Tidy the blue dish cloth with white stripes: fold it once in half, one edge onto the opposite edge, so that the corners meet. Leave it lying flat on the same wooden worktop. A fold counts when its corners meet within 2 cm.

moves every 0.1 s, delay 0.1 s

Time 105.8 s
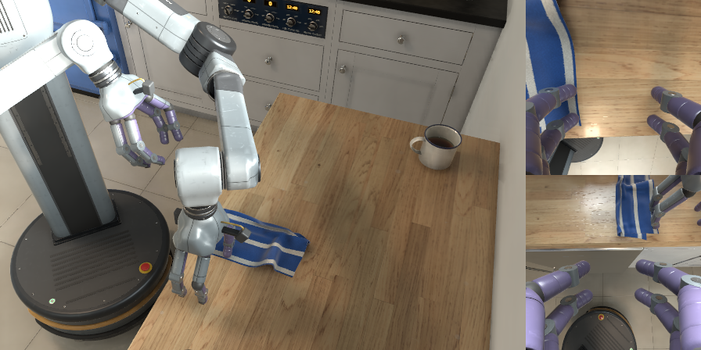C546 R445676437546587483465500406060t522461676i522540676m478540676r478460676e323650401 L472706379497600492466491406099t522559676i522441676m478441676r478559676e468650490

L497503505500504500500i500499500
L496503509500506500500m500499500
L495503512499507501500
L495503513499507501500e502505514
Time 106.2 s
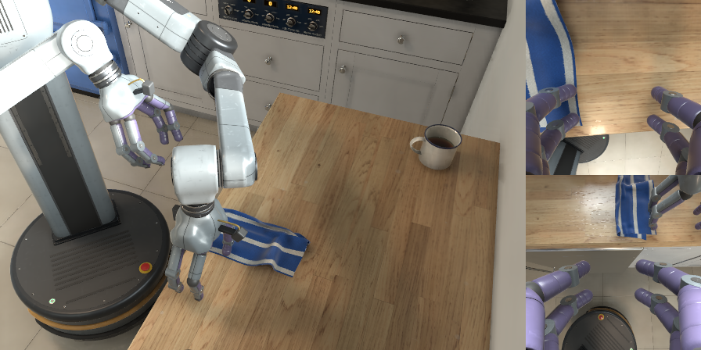C546 R445677437546587483465500406060t522461676i522540676m478540676r478460676e323650401 L470706381497600493459492409099t522559676i522441676m478441676r478559676e469650491

L495503512500507501500m500498500
L496503510500507501500
L498503506m500498500
L499503503i500498500m500498500
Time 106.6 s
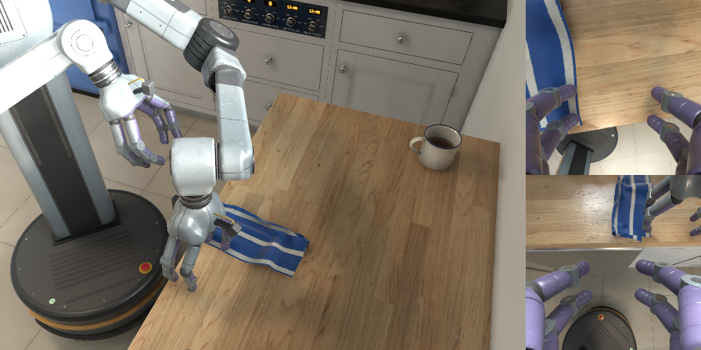C546 R445677437546587483465500406060t522461676i522540676m478540676r478460676e323650401 L469706386496600493450492414099t522559676i522441676m478441676r478559676e470650496

hold
hold
L500493501
L501484503500500500500t500496500i500504500m500504500r500496500
L508483512501500499500t500495500
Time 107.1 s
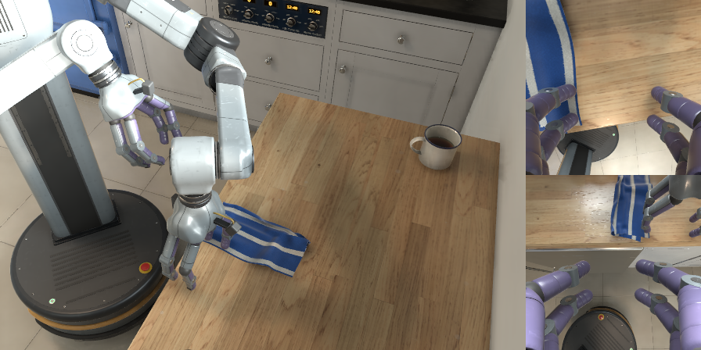C546 R445677437546587483465500406060t522461676i522540676m478540676r478460676e323650401 L468705386496600493450492414100t522559676i522440676m478440676r478559676e470650496

L514488523502500499500t500493500i500510500m500510500r500490500
L518494530503500499500t500499500i500503500m500503500r500497500
R500500501 L519498532503501499500t500499500i500505500m500505500r500495500
L519502529503501498500i500504500m500504500r500496500
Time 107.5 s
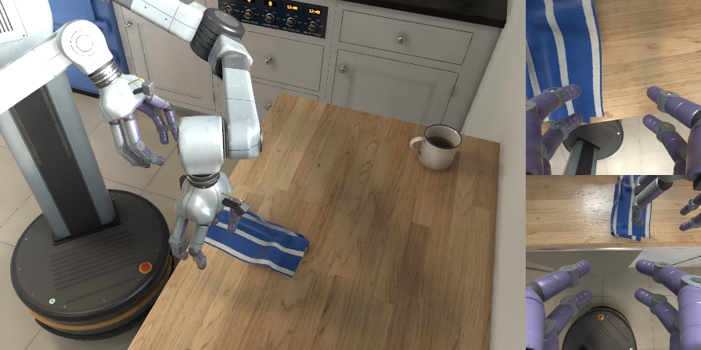C546 R445676437546587483465500406060t522461676i522540676m478540676r478460676e323650401 L474700395498600495450495414087t522553676i522447676m478447676r478552676e474647503

L517504526504500498500t500496500
L512506521504500498500t500495500m500503500r500498500
L509506516504500498500t500494500i500509500m500509500r500492500
L505504509t500486499i500522497m500522497r500479497
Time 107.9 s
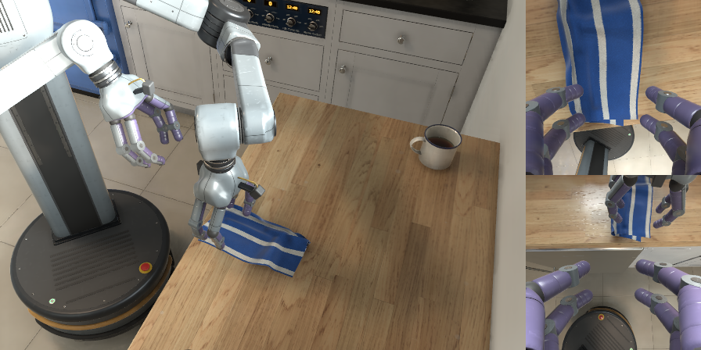C546 R445677437546587483465500406060t522461676i522540676m478540676r478460676e323650401 L481702406501600500449500414081t522551676i522451676m478450676r478549676e477644512

Lt500499500i500499500m500499500r500501500
Lt500503500
hold
hold
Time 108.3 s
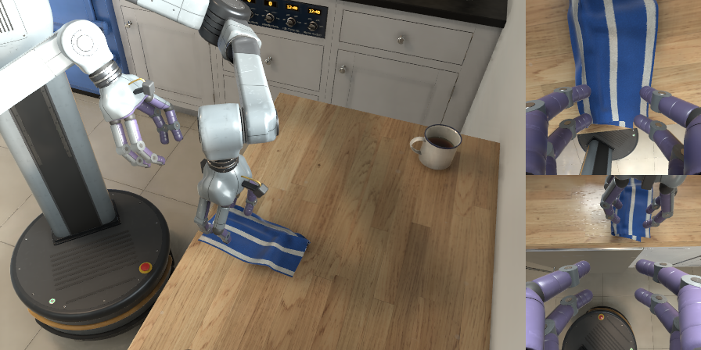C546 R445677437546587483465500406060t522461676i522540676m478540676r478460676e323650401 L483703409501600502449503414070t522546676i522457676m478457676r478543676e477643513

hold
L500500499497499495500t500503500i500497500m500497500r500503500
L500500498494498489500
L500500499493497487500
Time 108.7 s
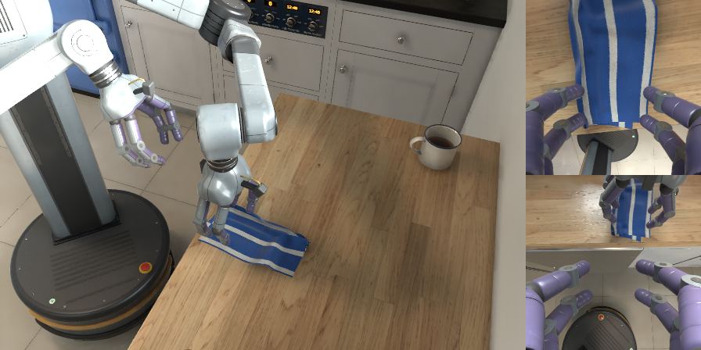C546 R445677437546587483465500406060t522461676i522540676m478540676r478460676e323650401 L483703408504600501450503414079t522549676i522451676m478451676r478549676e477643514

L500501499493497488500
L499505499495499493500
L500508500
L500510500
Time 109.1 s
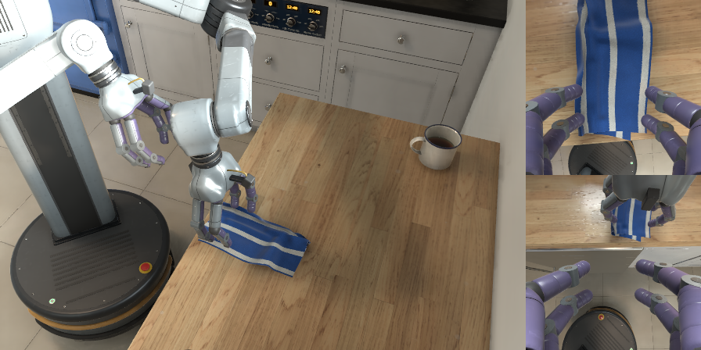C546 R445676437546587483465500406060t522461676i522540676m478540676r478460676e323650401 L483703408521597492453502412083t522551676i522449676m478449676r478551676e478641519

L500509500t500499500i500501500m500501500r500499500
L499505501500501500500t500495500i500506500m500506500r500494500
L499503502501502499500t500491499i500513499m500513499r500488499
L499503503501504499500t500484498i500523497m500523497r500477497
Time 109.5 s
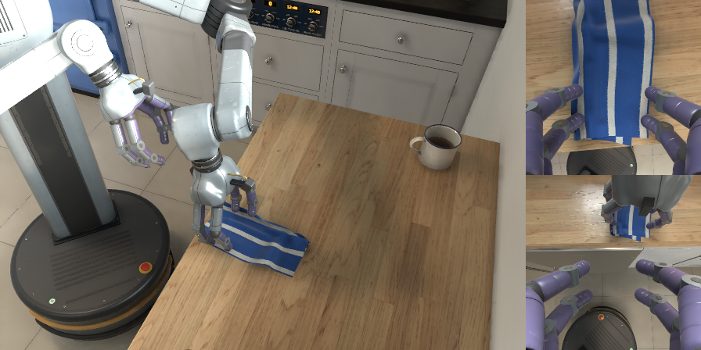C546 R445677437546587483465500406060t522461676i522540676m478540676r478460676e323650401 L483706408520597491453502412080t522550676i522450676m478450676r478550676e478642520

L500503504501505500500t500483498i500523496m500524496r500474496
L500502504501505500500t500503501i500494501m500494501r500503501
L500500503500505500500t500507502i500488502m500488502r500512503
L499500503500505500500r500518504
